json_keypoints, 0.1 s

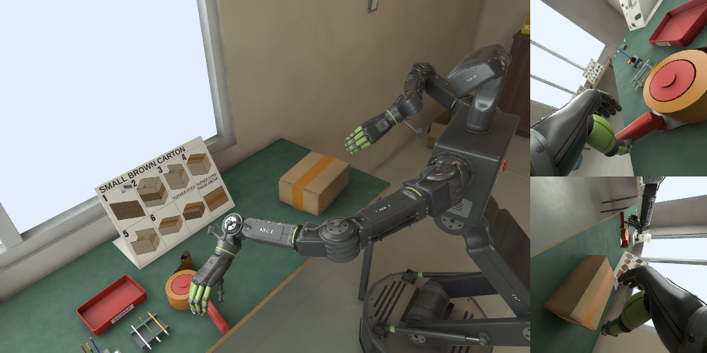R 376 -3 224, 69 -3 -72, 4 100 0, 88, tips 15 -5 124, 21 99 126, 4 99 125, -12 99 121, -27 99 105. L 455 727 69, -26 33 -91, -20 -94 -29, 59, tips 16 -8 124, 21 -81 125, 4 -82 125, -13 -82 121, -27 -85 109. Base. Camera -91 1107 942, 52 -63 -58, -80 -60 -6
{"right": {"points": [292.9, 0.9, 309.9, 373.7, -56.6, 223.4, 378.5, 51.6, 223.6], "thumb": [15.0, -4.5, 124.4], "index": [21.1, 98.5, 125.6], "middle": [3.9, 99.0, 125.5], "ring": [-12.3, 99.1, 121.2], "little": [-27.4, 98.8, 105.3]}, "left": {"points": [486.1, 687.3, 177.6, 447.2, 690.5, 57.5, 463.1, 764.1, 80.0], "thumb": [15.7, -7.8, 124.3], "index": [21.3, -81.3, 124.9], "middle": [4.1, -81.5, 124.7], "ring": [-12.6, -82.3, 121.5], "little": [-27.2, -85.4, 108.8]}, "base": [0.0, 0.0, 0.000]}

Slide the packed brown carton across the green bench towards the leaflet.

{"right": {"points": [273.5, 30.3, 287.3, 360.0, -15.9, 199.3, 349.6, 92.3, 199.4], "thumb": [14.8, -5.1, 125.0], "index": [21.0, 98.5, 125.6], "middle": [3.9, 98.8, 125.5], "ring": [-12.3, 98.9, 121.3], "little": [-27.1, 98.9, 105.1]}, "left": {"points": [481.2, 682.1, 207.8, 443.4, 684.3, 87.6, 461.3, 755.9, 107.7], "thumb": [15.3, -10.8, 123.9], "index": [21.2, -81.9, 124.7], "middle": [4.2, -82.1, 124.8], "ring": [-12.5, -82.9, 121.5], "little": [-27.1, -85.0, 108.9]}, "base": [0.0, 0.1, 0.000]}
